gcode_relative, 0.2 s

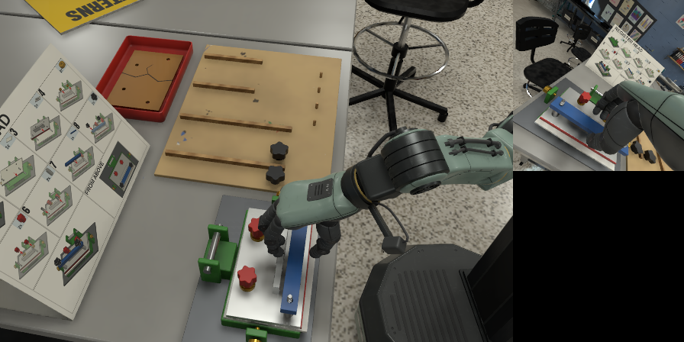R 585 191 1023, 6 0 -100, 98 -21 6, 42, tips 19 26 149, 31 87 150, 8 87 150, -13 49 76. Base. Camera 669 587 1705, -2 -64 -77, -100 4 0

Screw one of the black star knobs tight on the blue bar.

G91 G1 X0.2 Y-16.5 Z17.0 A0.1 B-0.1 C1.5 S47.8
M100 (thumb) 0.0 -6.7 0.4
M100 (index) 0.0 6.8 0.0
M100 (middle) 0.0 6.6 0.0
M100 (ring) 0.0 0.5 1.2
